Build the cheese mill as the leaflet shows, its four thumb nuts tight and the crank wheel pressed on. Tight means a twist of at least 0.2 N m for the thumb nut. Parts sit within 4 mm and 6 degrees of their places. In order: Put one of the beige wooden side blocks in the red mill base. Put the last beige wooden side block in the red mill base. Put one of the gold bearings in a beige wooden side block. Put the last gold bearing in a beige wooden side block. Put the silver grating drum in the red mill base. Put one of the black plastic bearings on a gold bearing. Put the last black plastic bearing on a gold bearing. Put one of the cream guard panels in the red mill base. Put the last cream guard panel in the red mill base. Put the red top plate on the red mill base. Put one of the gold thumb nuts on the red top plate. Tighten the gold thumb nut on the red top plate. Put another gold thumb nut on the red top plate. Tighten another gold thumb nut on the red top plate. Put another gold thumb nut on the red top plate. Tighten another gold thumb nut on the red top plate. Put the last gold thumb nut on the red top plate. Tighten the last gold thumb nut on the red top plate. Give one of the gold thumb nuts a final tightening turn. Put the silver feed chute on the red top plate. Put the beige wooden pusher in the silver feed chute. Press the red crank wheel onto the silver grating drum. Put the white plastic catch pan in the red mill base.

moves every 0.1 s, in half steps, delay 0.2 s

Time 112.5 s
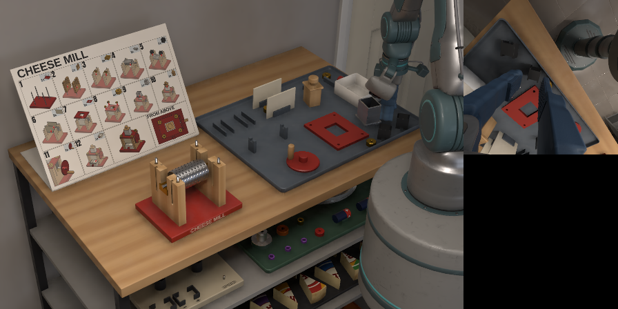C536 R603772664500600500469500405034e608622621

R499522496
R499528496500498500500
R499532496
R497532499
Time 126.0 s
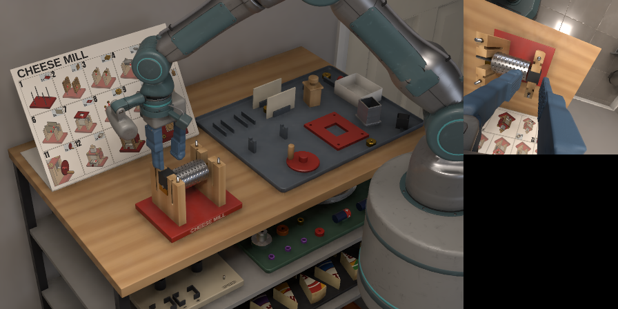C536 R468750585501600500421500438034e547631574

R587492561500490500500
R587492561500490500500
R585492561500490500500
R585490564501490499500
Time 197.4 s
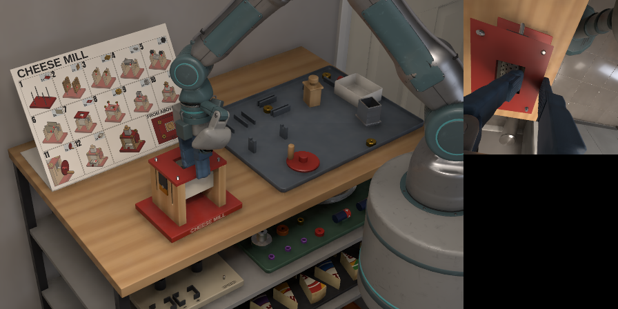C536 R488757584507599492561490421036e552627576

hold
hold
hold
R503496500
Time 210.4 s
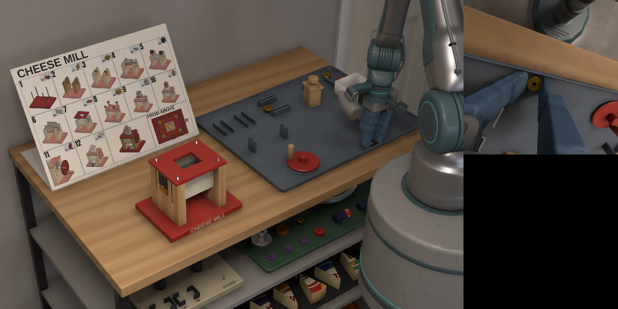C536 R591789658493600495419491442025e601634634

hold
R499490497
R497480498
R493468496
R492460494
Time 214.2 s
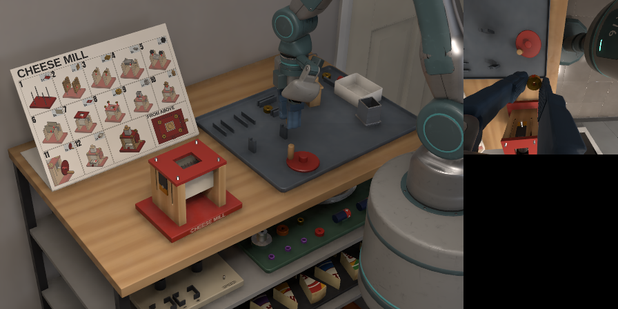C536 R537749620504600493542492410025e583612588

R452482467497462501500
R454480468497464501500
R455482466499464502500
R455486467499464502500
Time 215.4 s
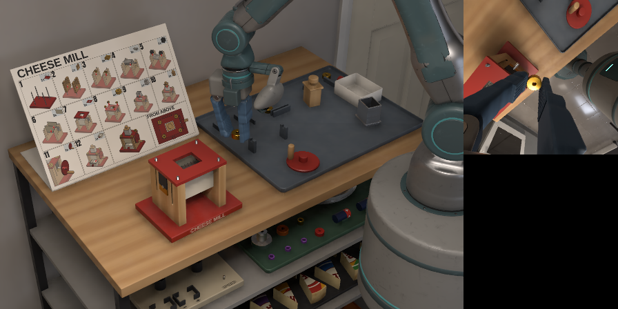C536 R508745599508600498594492468025e569616579

R470498476500472500500
R477498481500480502500
R490498490
R499498496498496500500
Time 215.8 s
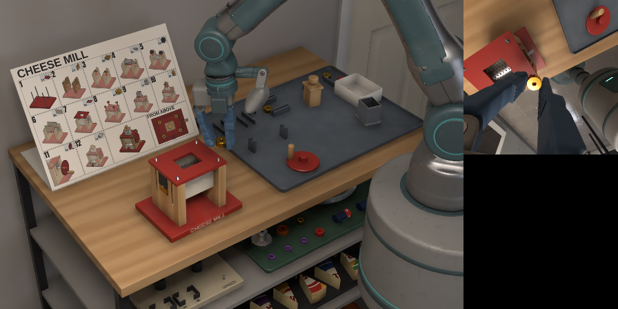C536 R500745594509600499599491488025e565618577

R502496500
R502496500500500500500
hold
hold
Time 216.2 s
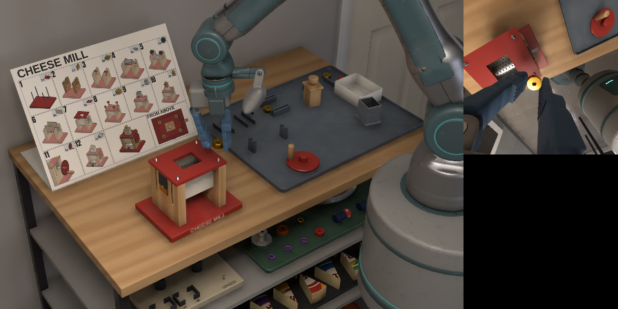C536 R500745594509600499599491490025e564619577

hold
hold
R506496501
R506496503
hold
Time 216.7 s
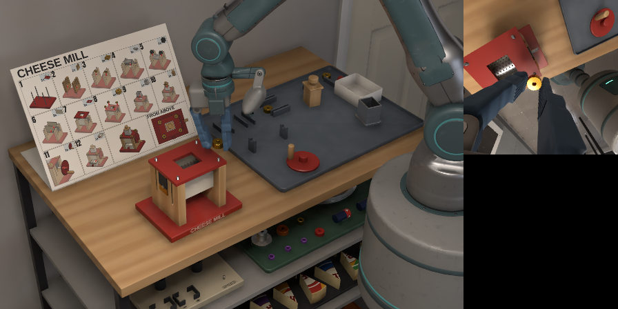C536 R500745594509600499599491490025e564619577

hold
hold
R502506498
R502514498
R502524498
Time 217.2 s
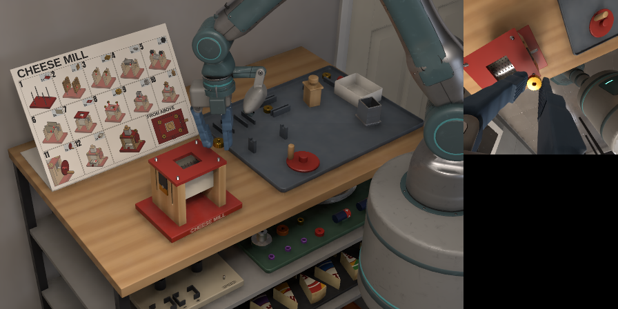C536 R500745594509600499599491490025e564619577

R502526498
R502524498
R502516500
hold
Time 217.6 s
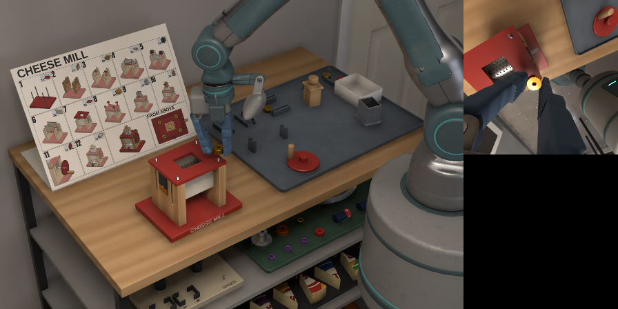C536 R500751594509600499599491490025e561621577

R504500499
hold
hold
hold
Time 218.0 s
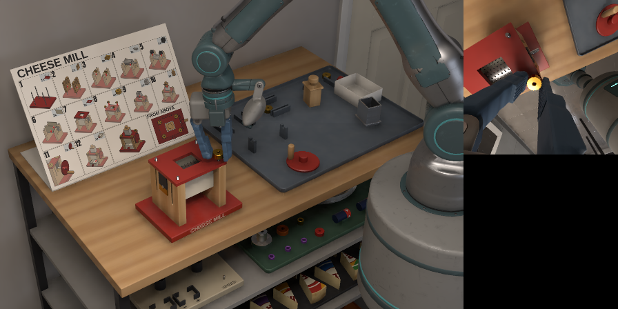C536 R500752594509600499599491490025e560621578

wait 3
R502498500
R504500499
hold
R504500499
hold
hold
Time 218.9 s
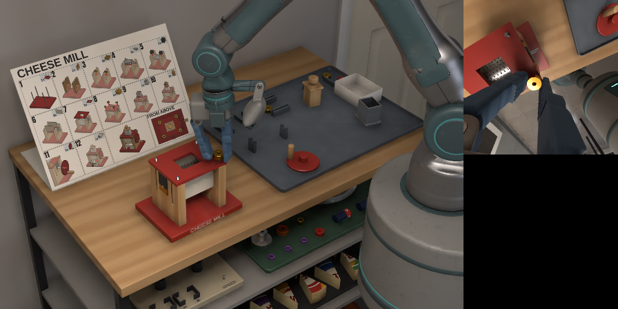C536 R500753594509600499599491490025e560621578

R502498498
hold
R502500500
hold
hold
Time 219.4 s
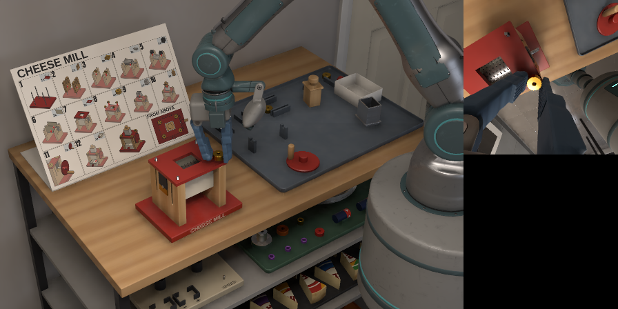C536 R500753594509600499599491490025e560622578

hold
R504498499
hold
R504500499
hold
R504500499
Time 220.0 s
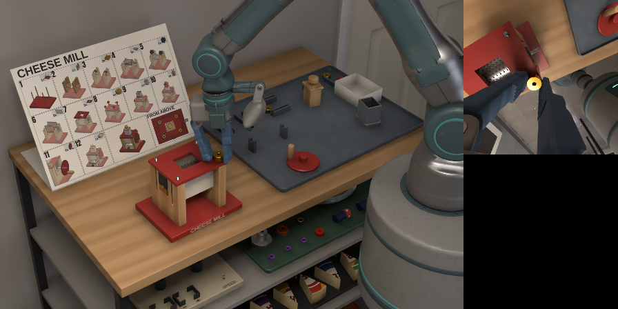C536 R500754594509600499599491490025e560622578

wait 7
R504496499
R504498497500512500500
R503498496500528502500
R501500496500538502500
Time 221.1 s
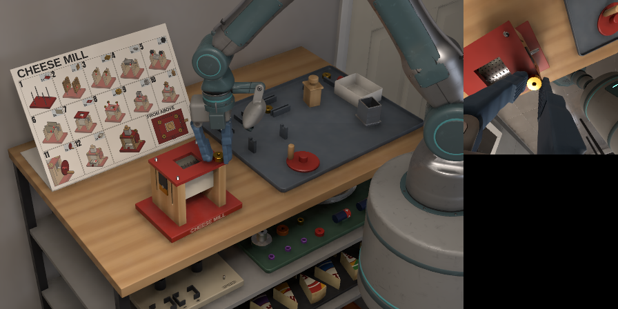C536 R500754594509600499599491487025e559622578

R501500496500540500500
R501500496500540500500
R500500496500542500500
R500498496500542500500
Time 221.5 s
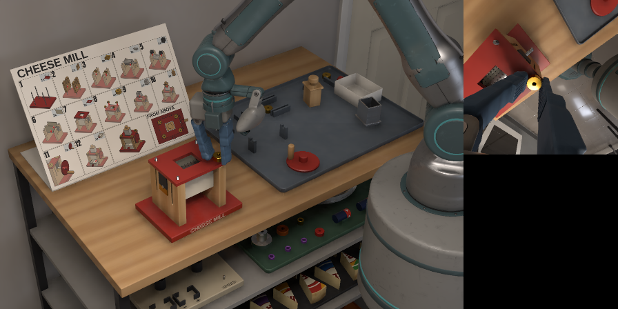C536 R500754593507600497592492461025e560622578

R500498496500542500500
R499500496500542500500
R500500497500540500500
R500498497500540500500
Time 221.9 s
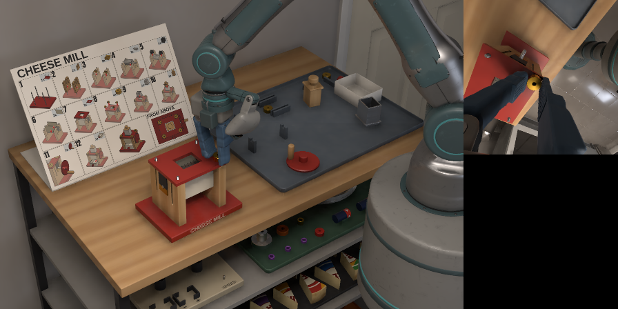C536 R499754592506600495576492435025e560622578

R500498497500542500500
R500500497500542500500
R500500497500540500500
R499498497500540500500
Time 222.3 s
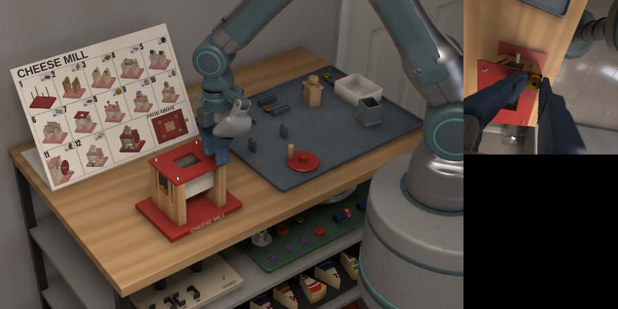C536 R498754592504600493553492416025e560622579

R499498497500540500500
R499500497500542500500
R498500499500542500500
R500500500500540500500
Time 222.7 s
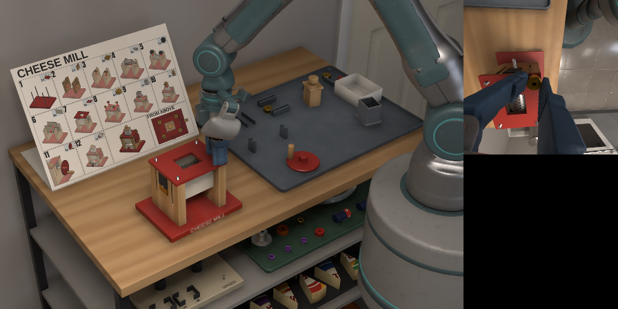C536 R497754591502600492527492404025e560622579

R500498500500540500500
R500498500500540500500
R500500500500540502500
R500500500500540502500
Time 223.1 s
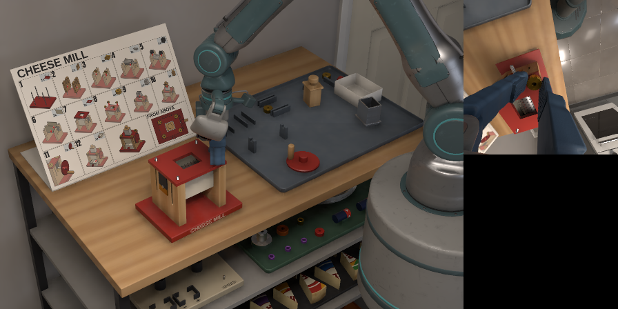C536 R496754592500600492498492400025e560621579

R500500500500542500500
R500498502500542500500
R501500502500540500500
R501498502500532500500
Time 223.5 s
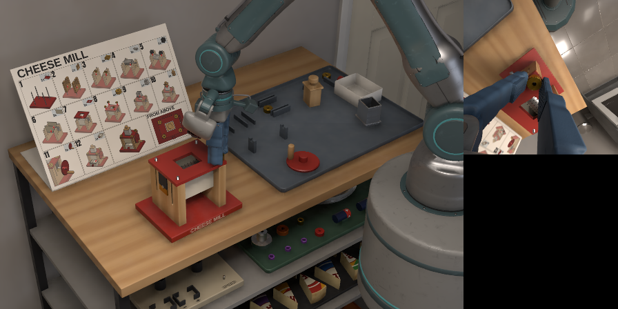C536 R495754592497600492469492405025e561621579

R503500501500522500500
R503498501500516500500
R503498501500514500500
R503500501500514500500
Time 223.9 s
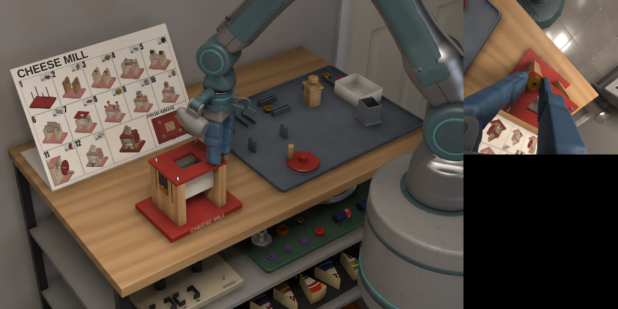C536 R495754592496600493452492413025e561621579

R503500501500514500500
R503498501500520500500
R501498502500532500500
R501498502500538500500
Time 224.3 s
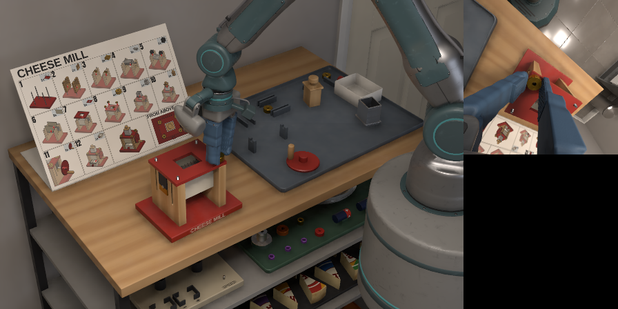C536 R494754593495600494442492419025e561621579

R503500503500540500500
R503498503500540500500
R502498504500542500500
R502500504500542500500
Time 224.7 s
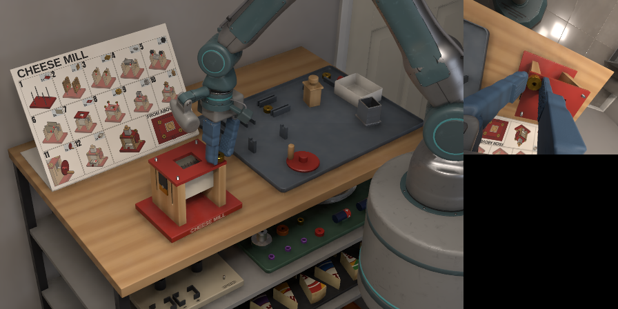C536 R494754593494600495421492439025e561621579

R502500504500540500500
R503498504500540500500
R503498503500540500500
R503498503500540500500
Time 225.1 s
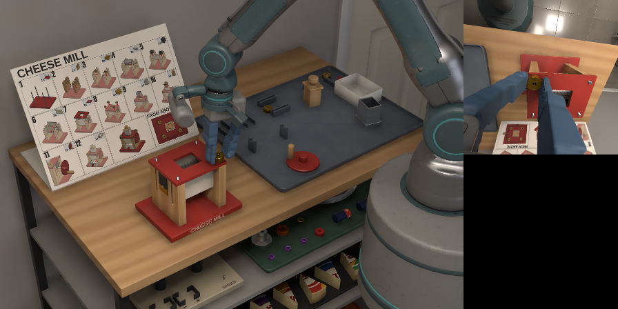C536 R493754594493600497407492465025e562621579

R503500503500540500500
R506498503500540502500
R506498505500542502500
R506498504500542500500
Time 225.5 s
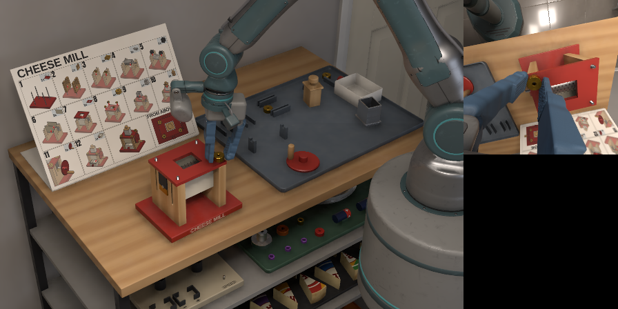C536 R493754595492600499401492493025e562620578

R506500504500540500500
R506500503500540500500
R507498503500540500500
R507498502500540500500
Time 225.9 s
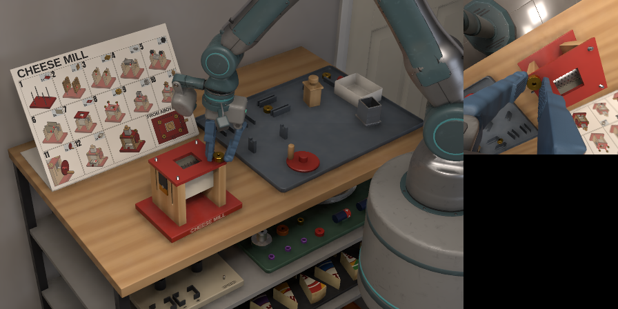C536 R494754596492600502403491523025e562620578

R507498502500540500500
R507498501500528500500
R504498500500512500500
hold
